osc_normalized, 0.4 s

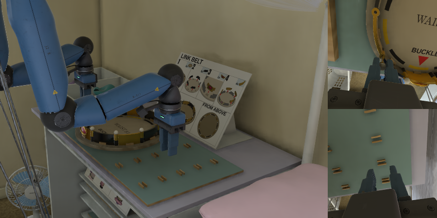R 437 -286 112, 0 0 -100, 0 -100 0, 30. L 404 230 109, 0 0 -100, 0 -100 0, 13. Base. Camera -214 -1191 648, 54 77 -34, 82 -57 2

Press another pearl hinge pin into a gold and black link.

[0.000, 0.000, 0.000, 0.000, 0.000, 0.000, 0.37, 0.000, -0.001, -0.040, 0.000, 0.000, 0.000, 1.00, 0.000, 0.000, 0.000]
